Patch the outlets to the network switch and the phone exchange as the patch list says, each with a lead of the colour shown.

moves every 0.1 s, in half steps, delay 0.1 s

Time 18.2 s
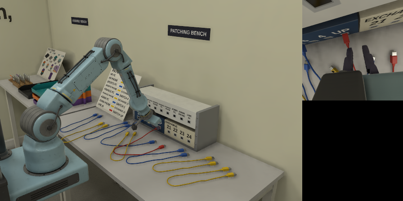C519 R510658589543583535563500423022e462543542

R509516407500506500500
R508518409
R509520423500504500500
R508520445500504500500
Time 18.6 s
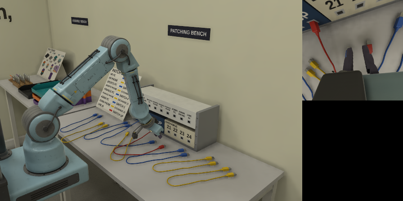C519 R512661569544583534561500421022e471542530

R504514472
hold
hold
R500500500
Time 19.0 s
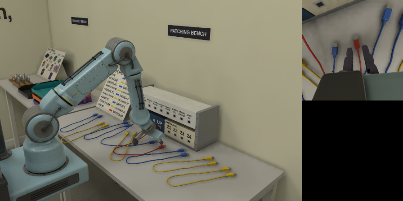C519 R513663563545583533560500420022e473543528

hold
hold
hold
R502500498
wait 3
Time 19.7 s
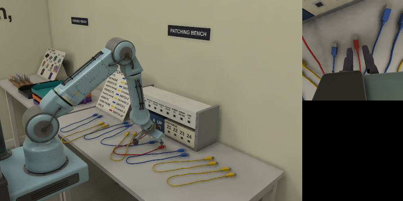C519 R513663563545583533560500420022e473543527

R504518504
R510534505500502500500
R512536505
R508526503
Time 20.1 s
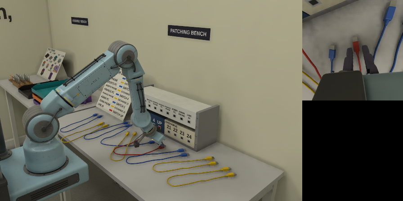C519 R515669564545583533559500419022e476548529

R504514502
hold
hold
R500500500500500500486
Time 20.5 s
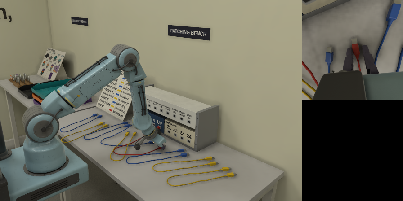C519 R516671564545583533559500419022e477550530

hold
hold
hold
hold
